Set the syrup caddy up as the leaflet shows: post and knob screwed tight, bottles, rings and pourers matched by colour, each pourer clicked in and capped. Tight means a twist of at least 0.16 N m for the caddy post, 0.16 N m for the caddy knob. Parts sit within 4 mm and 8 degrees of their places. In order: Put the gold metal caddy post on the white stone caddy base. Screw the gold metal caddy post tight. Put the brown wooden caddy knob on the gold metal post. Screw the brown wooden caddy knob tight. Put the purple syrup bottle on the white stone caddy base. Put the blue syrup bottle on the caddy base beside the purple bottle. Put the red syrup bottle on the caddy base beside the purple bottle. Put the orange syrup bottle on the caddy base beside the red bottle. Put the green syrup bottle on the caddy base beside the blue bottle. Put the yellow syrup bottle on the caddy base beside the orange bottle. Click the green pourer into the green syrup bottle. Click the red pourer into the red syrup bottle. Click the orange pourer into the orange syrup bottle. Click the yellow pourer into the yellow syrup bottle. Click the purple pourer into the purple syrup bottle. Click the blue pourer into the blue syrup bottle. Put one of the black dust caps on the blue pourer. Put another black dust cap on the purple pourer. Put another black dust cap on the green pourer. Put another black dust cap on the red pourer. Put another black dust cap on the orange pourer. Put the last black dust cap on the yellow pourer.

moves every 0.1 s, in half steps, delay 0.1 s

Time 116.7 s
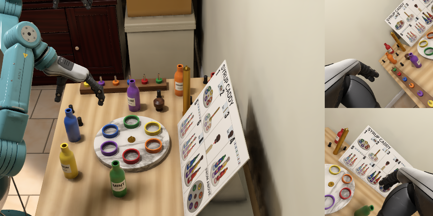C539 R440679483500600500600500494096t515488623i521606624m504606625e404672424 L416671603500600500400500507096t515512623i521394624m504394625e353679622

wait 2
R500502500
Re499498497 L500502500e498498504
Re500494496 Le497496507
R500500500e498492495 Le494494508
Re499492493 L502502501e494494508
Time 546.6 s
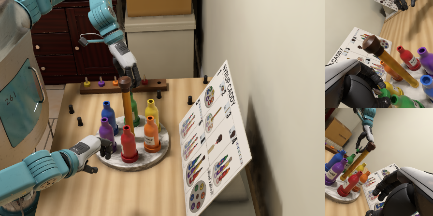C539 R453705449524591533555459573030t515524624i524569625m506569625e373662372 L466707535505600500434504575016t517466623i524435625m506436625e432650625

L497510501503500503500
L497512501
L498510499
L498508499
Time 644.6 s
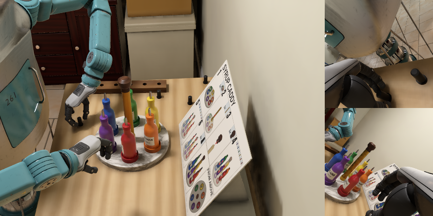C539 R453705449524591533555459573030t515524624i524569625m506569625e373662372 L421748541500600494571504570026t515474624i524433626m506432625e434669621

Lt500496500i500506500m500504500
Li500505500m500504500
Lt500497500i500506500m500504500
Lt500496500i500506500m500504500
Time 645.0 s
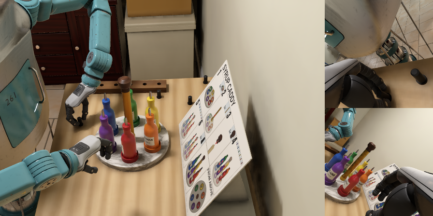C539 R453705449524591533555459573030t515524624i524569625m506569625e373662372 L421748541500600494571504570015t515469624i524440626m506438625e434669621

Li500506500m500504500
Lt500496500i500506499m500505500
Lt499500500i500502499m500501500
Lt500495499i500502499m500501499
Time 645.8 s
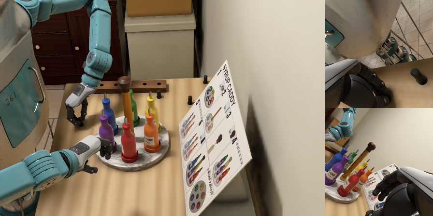C539 R453705449524591533555459573030t515524624i524569625m506569625e373662372 L421748541500600494571504570004t516464624i524448625m506441625e434669621

hold
hold
Lt500496499i500501500m500504499
Lt500501500i500499501m500500499
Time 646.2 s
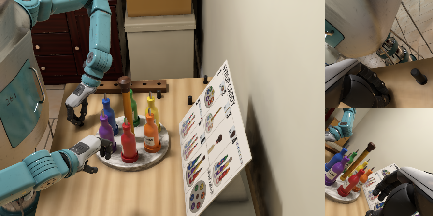C539 R453705449524591533555459573030t515524624i524569625m506569625e373662372 L421748541500600494571504570002t516463623i523450624m506441625e434669621

Li500498501m500499500
Lt500502500i500497500m500498500
Lt500502500i500496500m500498500
Lt500503500i500496500m500497500
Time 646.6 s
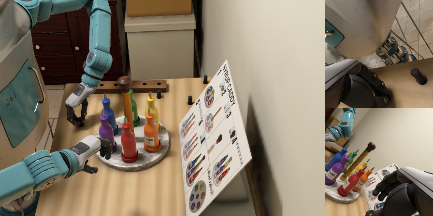C539 R453705449524591533555459573030t515524624i524569625m506569625e373662372 L421748541500600494571504570006t516465624i523449625m506439625e434669621

Lt500508500i500488500m500493500
Lt500506500i500488500m500495500
Lt500505501m501497500
hold
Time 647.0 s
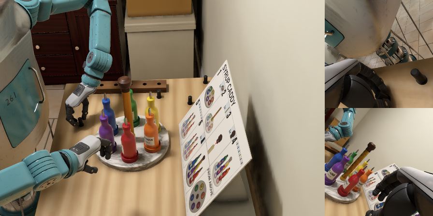C539 R453705449524591533555459573030t515524624i524569625m506569625e373662372 L421748541500600494571504570020t515471624i524438625m506434625e434669621

L501500498
L503500495i500499500
L503500493t500499500i500501501m500501500
hold
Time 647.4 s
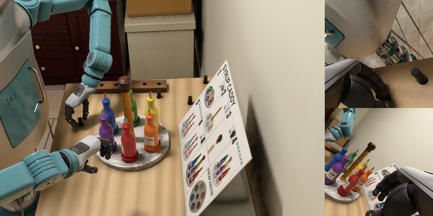C539 R453705449524591533555459573030t515524624i524569625m506569625e373662372 L421748540500600494571504570024t515473625i524434625m507433625e435669620

Li500501500
Lt500496500i500503500m500503500
Lt500494500i500506500m500505500
Lm500505500
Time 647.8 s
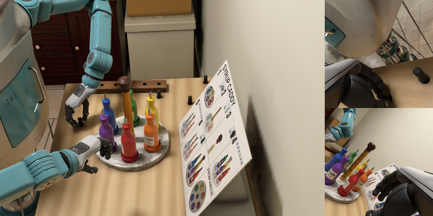C539 R453705449524591533555459573030t515524624i524569625m506569625e373662372 L421748540500600494571504570020t515471625i524436626m507435625e435669620

Lt500495500i500506500m500505500
Lt500495500i500507500m500505500
Lt500495500i500506500m500505500
Lt500498499i500502499m500501499
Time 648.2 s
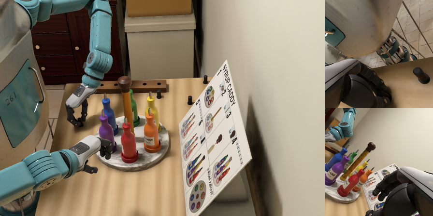C539 R453705449524591533555459573030t515524624i524569625m506569625e373662372 L421748540500600494571504570008t515465625i524443626m507441626e435669620

L500500500t500494497i499503498m500502498
Lt501489496i499504498m499504498
Lt501487496i499505498m499505498
Li499505498m499506498
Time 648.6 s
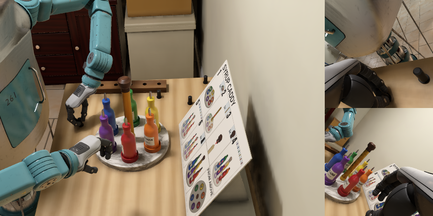C539 R453705449524591533555459573030t515524624i524569625m506569625e373662372 L421748540500600494571504570005t516463624i524445625m506441625e435669620

Lt500490497m500507497
hold
hold
L500496500
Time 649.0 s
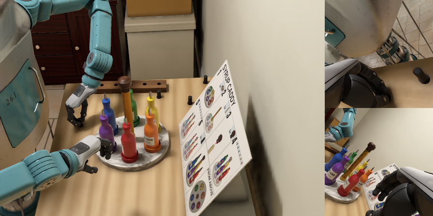C539 R453705449524591533555459573030t515524624i524569625m506569625e373662372 L421748540500600494571504570004t516462624i524446625m506441625e435669620

L499490502
L499478502
L500470500
L503458497
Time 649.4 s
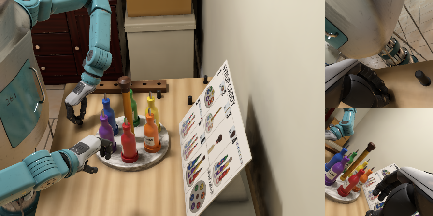C539 R453705449524591533555459573030t515524624i524569625m506569625e373662372 L421744540500600494571504570004t516462624i524446625m506441625e434668621

L506448496
L514436493
L520428490e509468500
L526420486
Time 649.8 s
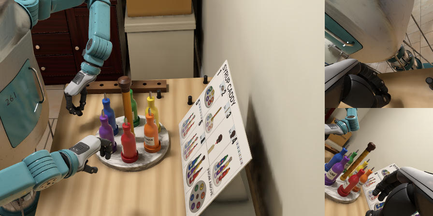C539 R453705449524591533555459573030t515524624i524569625m506569625e373662372 L423732539500600494571504570004t516462624i524446625m506441625e434664622

L532416484
L534418485i499502499m500508496
L536422484
L542426480500498500500
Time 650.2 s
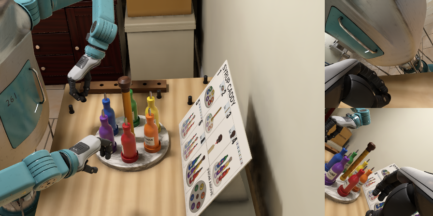C539 R453705449524591533555459573030t515524624i524569625m506569625e373662372 L430715536500600494571504570004t516462624i523446625m506441625e436658621

L547432475
L550440473500496500500e528472473
L550448473500496500500
L548458473500496500500
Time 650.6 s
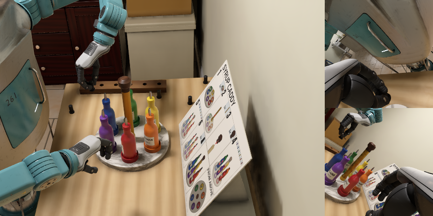C539 R453705449524591533555459573030t515524624i524569625m506569625e373662372 L440701530501600495570504572004t516463624i523446625m507441625e441652617

L544470476500496500500
L534492483500496500500
L522514490
L513520495
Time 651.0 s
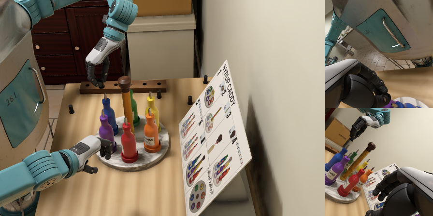C539 R453705449524591533556459573030t515524624i524569625m506569625e373662372 L448697526500600495568504573004t516463624i523446625m507441625e446650611

L508514497
hold
hold
hold
hold
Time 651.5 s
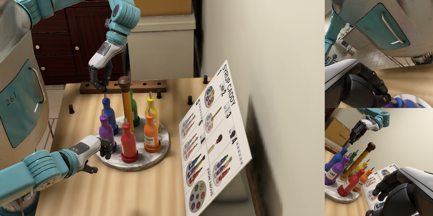C539 R453705449524591533555459573030t515524624i524569625m506569625e373662372 L449699525500600495568504573004t516463624i523446625m507441625e447651610

L500502500498500499500t499490497i500502500
L499502502496500498500
L499504502496500498500
L499504502496500498500
L499504502494500499500
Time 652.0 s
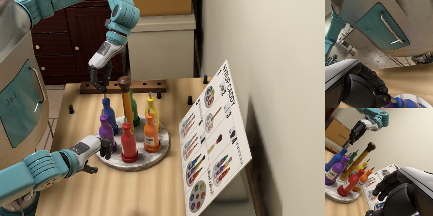C539 R453705449524591533555459573030t515524624i524569625m506569625e373662372 L449699526501600493568504573004t516463624i524446625m507441625e446652611

L499504502
L499504502496500498500
L499504502496500498500
L497504501495500497500
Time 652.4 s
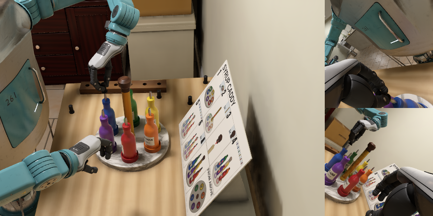C539 R453705449524591533555459573030t515524624i524569625m506569625e373662372 L449700526502599490568506573004t516463624i524446625m507441625e445653613

L497504501494500499500
hold
L502504501498500499500
L500508500
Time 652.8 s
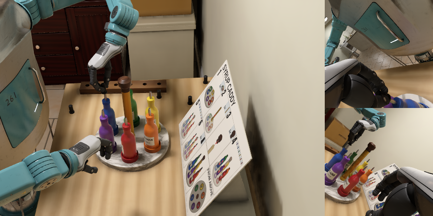C539 R453705449524591533555459573030t515524624i524569625m506569625e373662372 L448701526503599486568508573004t516463624i524446625m507441625e444654614

L500508500
L500508500
L500508500
L500510500
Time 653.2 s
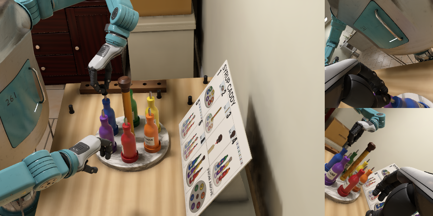C539 R453705449524591533555459573030t515524624i524569625m506569625e373662372 L449703526503599486568508573004t516463624i524446625m507441625e443654614

L500510500
L500512500
L500514500e501498498
L500514500
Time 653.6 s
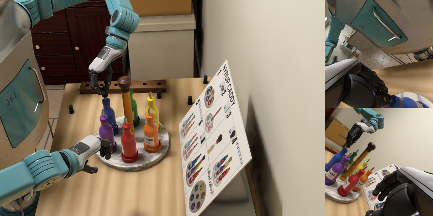C539 R453705449524591533555459573030t515524624i524569625m506569625e373662372 L449705526503599486568508573004t516463624i524446625m507441625e443655614

L500512500
L500514500
L500512500
L500508500
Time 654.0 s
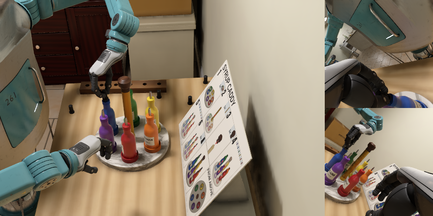C539 R453705449524591533556459573030t515524624i524569625m506569625e373662372 L449708526503599486568508573004t516463624i524446625m507441625e444655614

hold
Lt498490497i500501500m499509496
hold
hold
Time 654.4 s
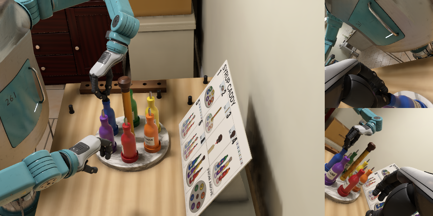C539 R453705449524591533555459573030t515524624i524569625m506569625e373662372 L449709526503599486568508573004t515463624i524446625m506441625e444656614

L500504500t499487495i499502499m499510495
L502506501
L502508501t500486495i499503499m500512495
L500508500m500513494
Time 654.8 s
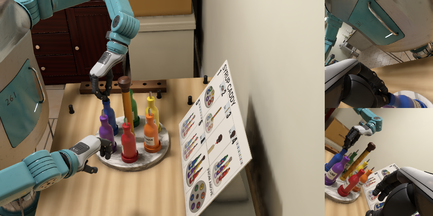C539 R453705449524591533555459573030t515524624i524569625m506569625e373662372 L449709526503599486568508573003t515461624i523446625m505441625e444656614

hold
Lm499511495
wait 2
L500504500t499487495m500513494
L500502500
L500498500
L500496500m499511495
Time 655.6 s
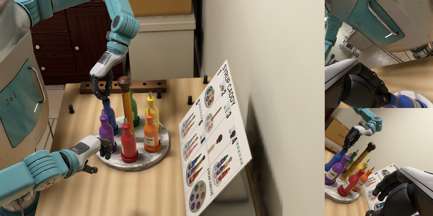C539 R453705449524591533555459573030t515524624i524569625m506569625e373662372 L449709526503599486568508573003t515462624i523447625m506441625e444656614

L500494500
L500494500m499513494
hold
hold
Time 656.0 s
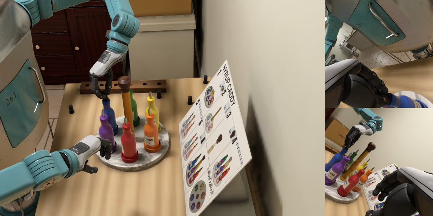C539 R453705449524591533555459573030t515524624i524569625m506569625e373662372 L449708526503599486568508573003t515462624i523447625m506441625e444656614

hold
L500498500
L500496500
L500492500
L499490502
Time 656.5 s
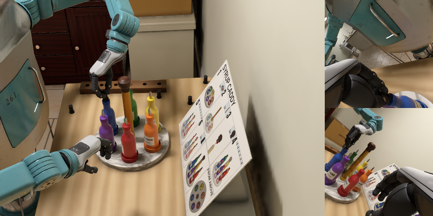C539 R453705449524591533555459573030t515524624i524569625m506569625e373662372 L449707526503599486568508573003t515462624i523447625m506441625e444655614

L499492502
L500494500
L498498499
L498502499
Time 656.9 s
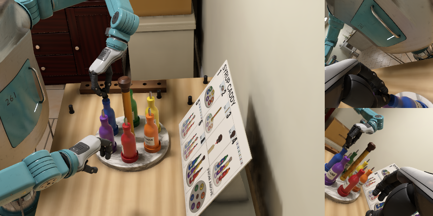C539 R453705449524591533555459573030t515524624i524569625m506569625e373662372 L449706526503599486568508573003t515462624i523447625m506441625e443655614

L500508500
L500510500
L501510498
L500510500
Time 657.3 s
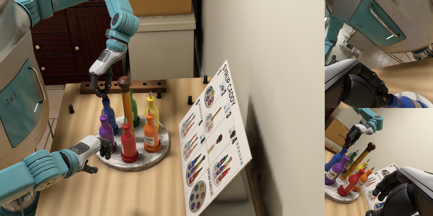C539 R453705449524591533555459573030t515524624i524569625m506569625e373662372 L449707526503599486568508573003t515462624i523447625m506441625e443656614

L500508500
L500506500
hold
hold
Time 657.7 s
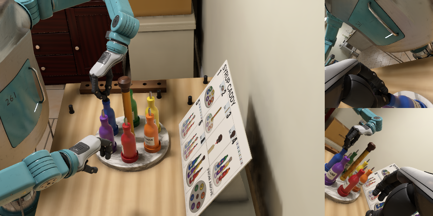C539 R453705449524591533555459573030t515524624i524569625m506569625e373662372 L449709526503599486568508573003t515462624i523447625m506441625e444656614

hold
L500504500t500480492i499506498m499516492
L500506500t501475489i498508496m499518490
L500508500m499519490
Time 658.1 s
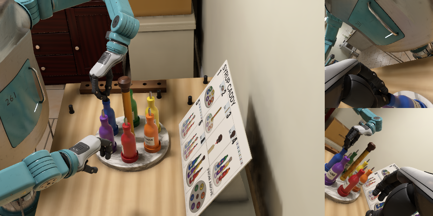C539 R453705449524591533555459573030t515524624i524569625m506569625e373662372 L449709526503599486568508573002t515461624i523448625m505441625e444656614

L500508500i499505497m501519489
L500510500t499482492i498507497m500516492
L500512500
L500512500m501519490
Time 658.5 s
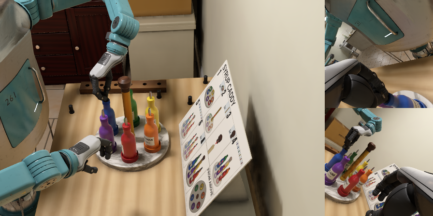C539 R453705449524591533555459573030t515524624i524569625m506569625e373662372 L449710526503599486568508573000t516456622i522453622m503442624e444657614

L500512500
hold
Lt499481491m499517491
hold
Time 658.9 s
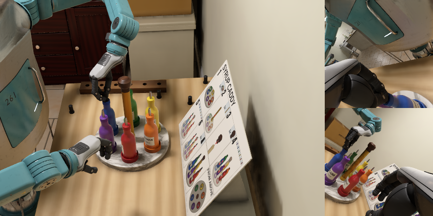C539 R453705449524591533555459573030t515524624i524569625m506569625e373662372 L448710526503599485568508573000t516458623i521456621m507442625e444657614

hold
Lm500519489
L502508501t500490496i500502499m501511495
L502504501t500499500i500501500m501501500
L502500501t500501500i500499500m500499500
L502498501t500501500i500498500m499499500
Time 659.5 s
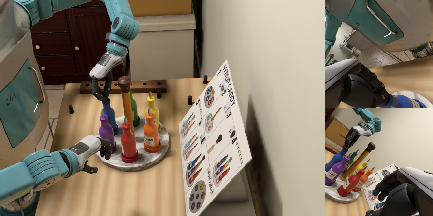C539 R453705449524591533555459573030t515524624i524569625m506569625e373662372 L448710526503599486568508573000t515458623i521455622m505441625e444657614

L500494500t500499499i500499500m500501499
L500492500t500500499i500498500m500500499
Lt500507500i501489502m500495500
L501498498t500517501i502477503m501487500
